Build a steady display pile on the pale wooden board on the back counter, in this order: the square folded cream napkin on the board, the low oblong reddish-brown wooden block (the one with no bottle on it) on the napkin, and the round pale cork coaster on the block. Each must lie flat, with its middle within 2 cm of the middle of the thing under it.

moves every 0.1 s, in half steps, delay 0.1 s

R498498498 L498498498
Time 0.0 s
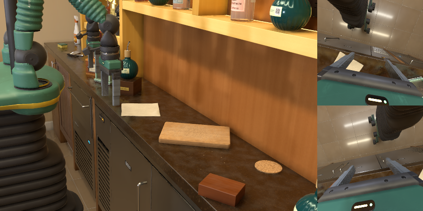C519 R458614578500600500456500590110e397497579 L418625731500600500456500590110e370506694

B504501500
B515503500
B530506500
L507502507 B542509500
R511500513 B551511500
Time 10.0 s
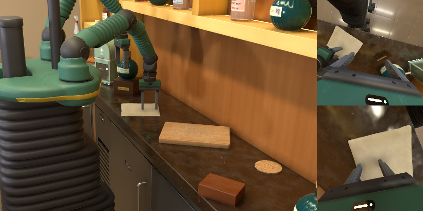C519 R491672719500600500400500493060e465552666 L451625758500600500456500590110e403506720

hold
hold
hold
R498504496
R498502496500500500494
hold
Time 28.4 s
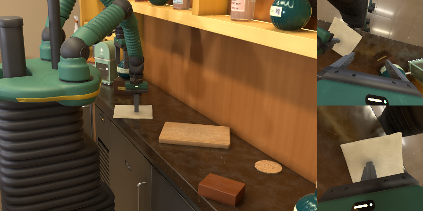C519 R474672707500600500400500493000e460540664 L451625758500600500456500590110e403506720

R498500496
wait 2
R498492498
R498488498
R500478498
R500472498
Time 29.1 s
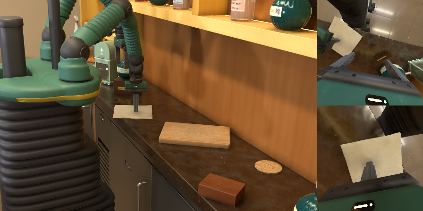C519 R474671707500600500400500493000e459539663 L451625758500600500456500590110e403506720

R500470500502502500500
R498474500504504502500
R498476502509508505500
R496480504513514509500
R497480506517518510500
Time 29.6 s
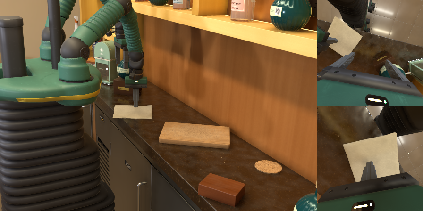C519 R473665708498600504400498497000e461534659 L451625758500600500456500590110e403506720

R495480509521522512500
R495480511526524513500
R495480511526526515514
R495482513526526515508
R495484513528526515506
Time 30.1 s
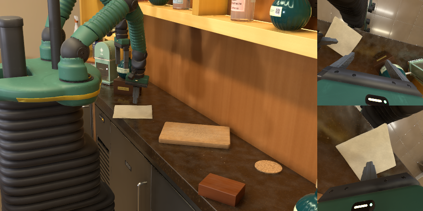C519 R472660711490596525403485517011e470531648 L451625758500600500456500590110e403506720

R495486513528526517500
R493486513528526517504
R495486513526526515500
R495486513526526515505
R495486513528526515500
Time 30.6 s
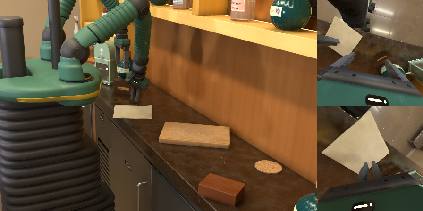C519 R471657715486586550412466534020e483536634 L451625758500600500456500590110e403506720

R497486510528526515506
R497486510528526515500
R497486510528526515504
R497488512528526515500
R499488512528526515506e536584442
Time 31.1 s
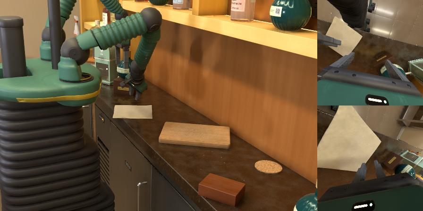C519 R471654719490570571427446543030e495551618 L451625758500600500456500590110e403506720

R499490510528528515500e529590447
R499490508526526515500e521584452
R496492504517516510500e508542483
Re496488521
Re488456543
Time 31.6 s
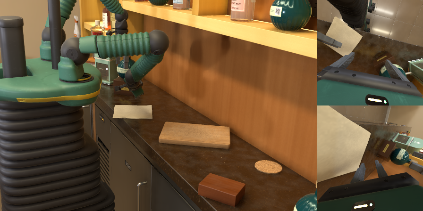C519 R471652721499554584443430544036e498563612 L451625757500600500456500590110e403506720

R498498500e483450550
Re479450552
R500496502506506501504e486476540
R500492504515516508500
R499492506524524514500
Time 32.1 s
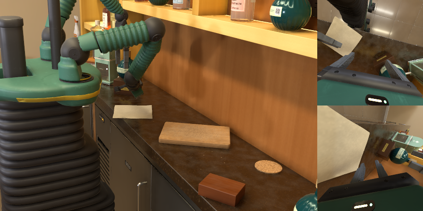C519 R471652722500551586446428543040e496557622 L451625758500600500456500590110e403507720

R501490508526526515500
R503490506526526513500
R503490506526528513500
R501490506528528513500
R501490508528528515500
